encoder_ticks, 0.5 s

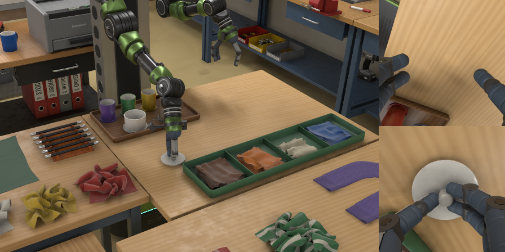R joints -5 37 38 -27 -41 -138, 721 -193 25, 0 0 -100, -93 37 0, 7, tips 0 -11 145, 12 13 146, -12 13 146. L joints 5 -23 134 -12 -72 -163, 370 266 157, 0 0 -100, 92 38 0, 78, tips 0 48 145, 12 -47 146, -12 -47 146. Torso joints 711. Base. Camera 2008 -921 1003, -74 45 -50, 52 86 1
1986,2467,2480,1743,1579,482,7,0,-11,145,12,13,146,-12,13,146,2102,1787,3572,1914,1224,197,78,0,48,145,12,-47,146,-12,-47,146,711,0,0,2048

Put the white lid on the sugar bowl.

1986,2441,2571,1772,1521,442,0,0,-1,141,12,5,143,-12,6,143,2102,1787,3573,1914,1225,197,78,0,49,145,12,-48,146,-12,-47,146,711,0,0,2048
